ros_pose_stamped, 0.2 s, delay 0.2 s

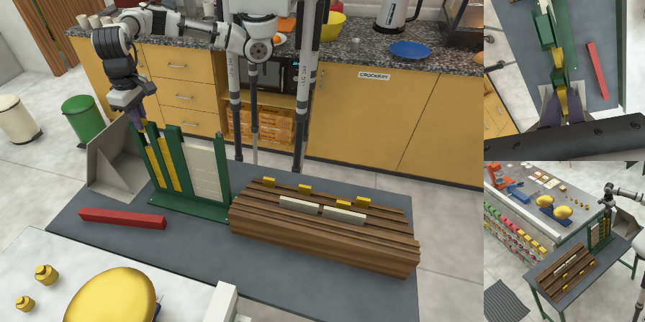R 709 -195 313, 0 0 -100, 100 0 0, 11. Base. Camera 1222 302 803, -65 -27 -71, -32 95 -6
pose: {position: {x: 0.7089, y: -0.1951, z: 0.3135}, orientation: {x: 0.707, y: 0.707, z: -0.001, w: 0.000}}
gripper: {position: 0.0111}
base: {forward: 0.0000, left: 0.0000, turn_left: 0.000}

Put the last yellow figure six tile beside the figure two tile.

pose: {position: {x: 0.7099, y: -0.1952, z: 0.3021}, orientation: {x: 0.707, y: 0.707, z: 0.000, w: 0.001}}
gripper: {position: 0.0000}
